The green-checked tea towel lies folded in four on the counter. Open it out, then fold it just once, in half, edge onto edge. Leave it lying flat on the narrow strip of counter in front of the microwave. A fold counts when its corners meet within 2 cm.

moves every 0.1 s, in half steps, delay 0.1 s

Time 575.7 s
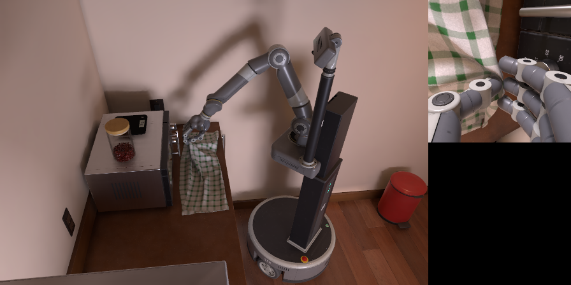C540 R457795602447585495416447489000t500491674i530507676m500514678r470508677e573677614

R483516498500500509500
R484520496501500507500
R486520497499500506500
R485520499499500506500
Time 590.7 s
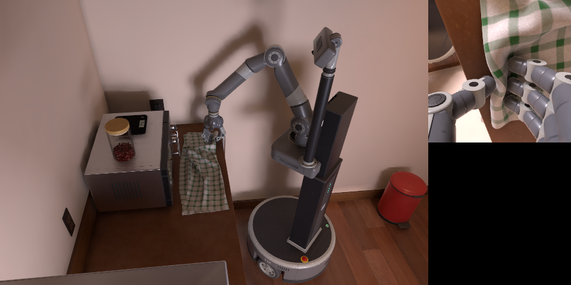C540 R492812623500600499401500517012t500484673i530519677m500519677r470518677e571681625

Rt500504499
Ri500497500m500497500r500497500
Rt500503500i500497500r500497500
Rm500498500
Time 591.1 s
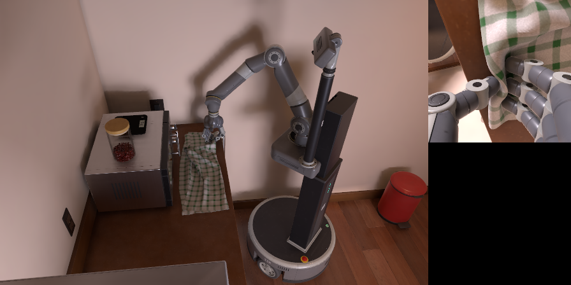C540 R492812623500600499401500517003t500488672i530515676m500515676r470514676e571681625

Rt500503500i500497500m500497500r500497500
hold
Rt500504499i500497500m500496499r500497500
Rm500495499
Rt500504499i500498500r500497500
Rt500505499i500498500
Rm500494498r500498499
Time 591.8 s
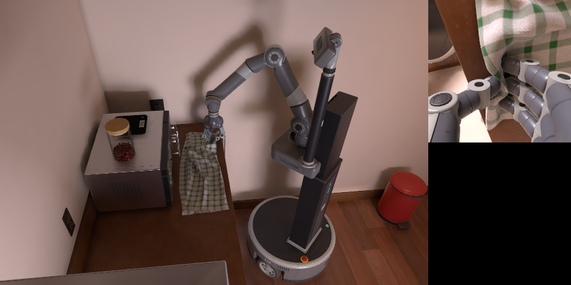C540 R492812623500600499401500517002t500490673i530510676m500515678r470510677e571681625

Ri500498499r500498499
Rt500506498i500498499m500493498r500498499
Rr500498500
hold
Ri500498500m500492498
hold
Rr500499500
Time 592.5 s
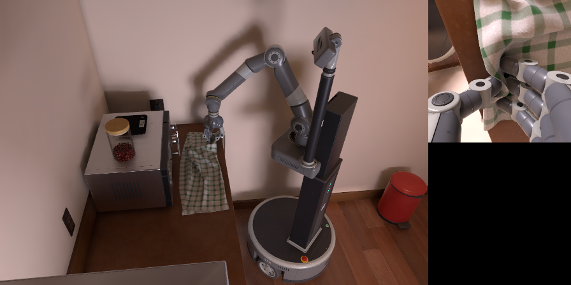C540 R492812623500600499401500517001t500491674i530508676m500515678r470507676e571681625

R502498501t500506498
R504496502499500502500m500491497
R505494503500498504500r500498499
R509494505499498506500t500507497i500498499
R508492506498496508500i500498500
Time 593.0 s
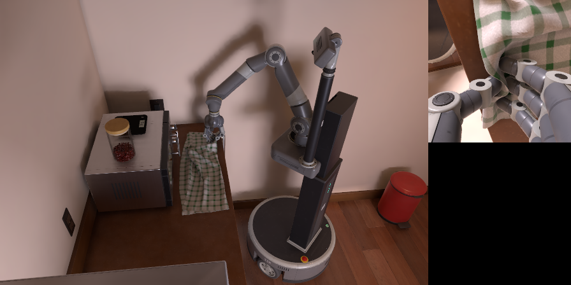C540 R493812624498600499401499516001t500491674i530507676m500515679r470507676e573680625

R507492508500496509500r500499500
R508494506500496509500
R511496506501496507500m500490497
R511498506499496506500r500499500
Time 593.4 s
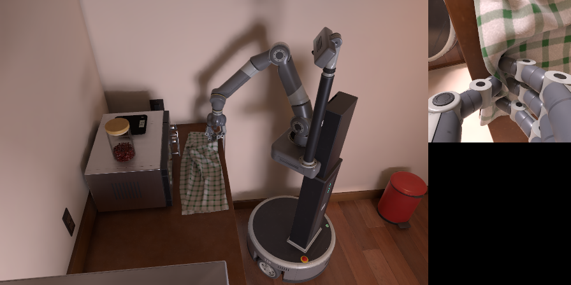C540 R494810625492600498401492513001t500491674i530507676m500515679r470506676e578678624

R511498506498494508500
R514500507500494509500
R518502509500494509500
R518500509499494511500
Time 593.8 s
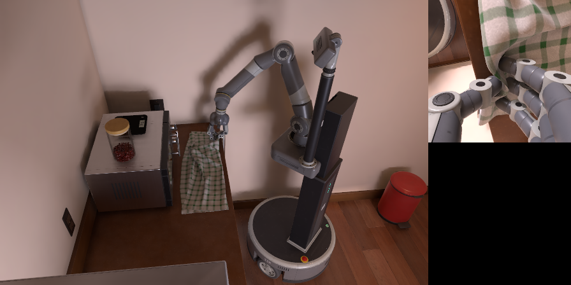C540 R496810626487599498401487510001t500491674i530507677m500515679r470505676e582676624

R518500509499494511500i500498499
R518500509502494510500
R514500507503492508500
R512500506501494507500
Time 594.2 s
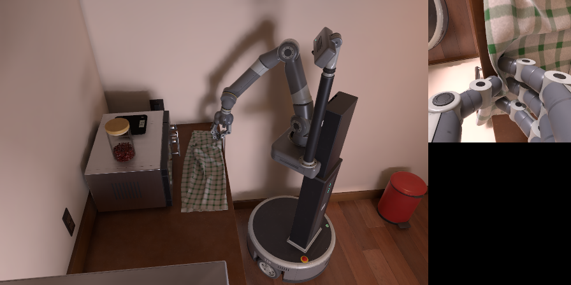C540 R500810628478598497402479504001t500491674i530506676m500515679r470505676e588673623

R512500506499496506500
R510500503500496504500
R505498503
R502498501499500502500
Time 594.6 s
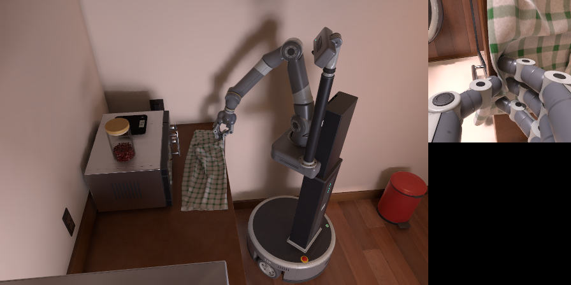C540 R503810629474597497403474500001t500491674i530506676m500515679r470505676e592672623

hold
hold
hold
R498504499501498503500
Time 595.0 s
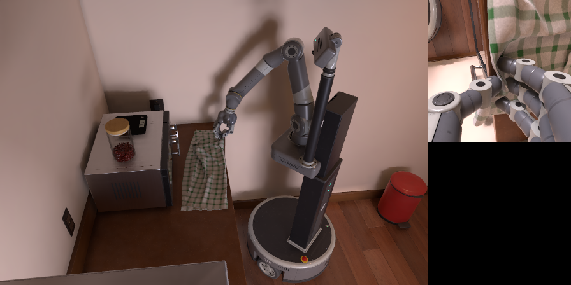C540 R503809629473596497404473500001t500491674i530506676m500515679r470505676e592672623

R496506498500498504500
R494506499498498508500
R489508499498498512500
R488508496500498513500
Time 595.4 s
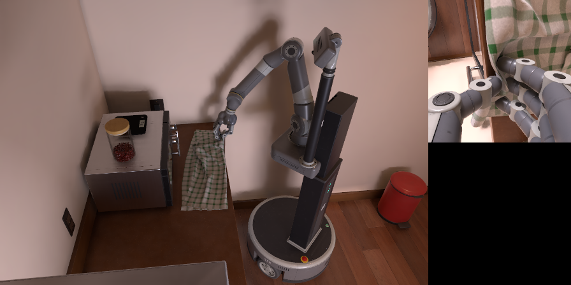C540 R502810629469595496405469499001t500491674i530505676m500515679r470505676e592673624

R488508496501498512500
R492506498499498511500t500507497
R496504500500500509500
hold
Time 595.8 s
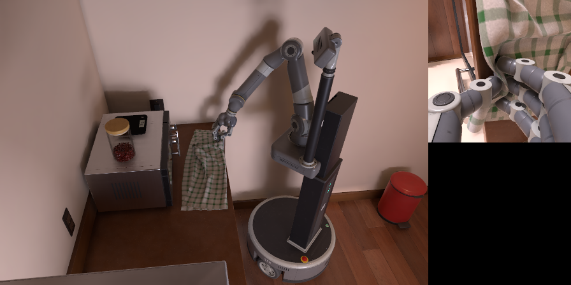C540 R499812628462592495408461498001t500491674i530505676m500516679r470505676e593673626

Rr500499500
hold
R500500500
hold
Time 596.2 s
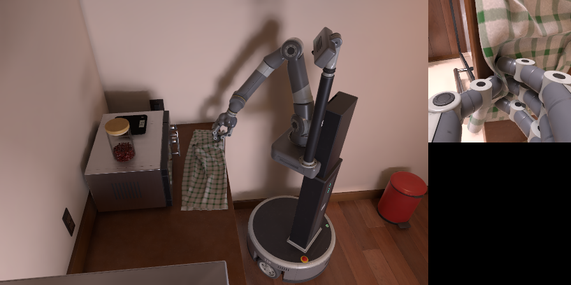C540 R499812628460591496409460498001t500491674i530505676m500516679r470504676e593673626

Rt500506498i500501500r500501500
R500498500t500500499i500504501m500494498r500505501
R500496500499500497500t500491502i500511502m500500499r500511502
R500494500t500486502i500514502m500505499r500515502
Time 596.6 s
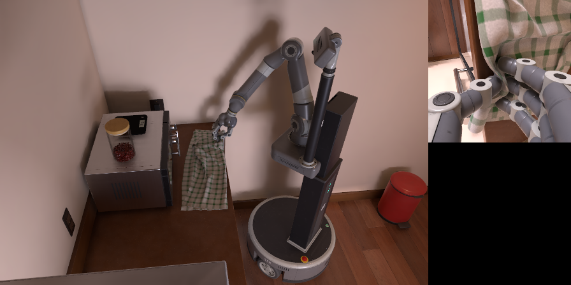C540 R499812628460592496408460498002t500490674i530507676m500515679r470507676e593673626

R500494500499500497500t500489502i500510501m500504499r500510501
R502494501500500496500t500487501i500511501m500509500r500511501
R497488501501500494500t500494500i500505500m500505500r500506500
R495478502502498492500t500492500i500508500m500508500r500508500
